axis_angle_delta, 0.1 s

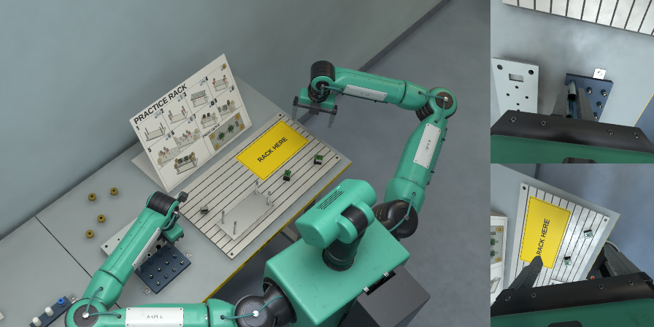R 513 -326 193, 0 0 -100, -76 -65 -1, 110. L 472 268 48, 0 0 -100, -99 -17 0, 16. Base. Camera -268 593 1616, 44 -36 -82, -59 -81 4

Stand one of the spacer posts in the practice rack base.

left position: 0.0 0.0 0.6; rotation: -0.66 -0.75 -0.06 0.1; gripper: 1.2
base: 0.0 0.0 0.0
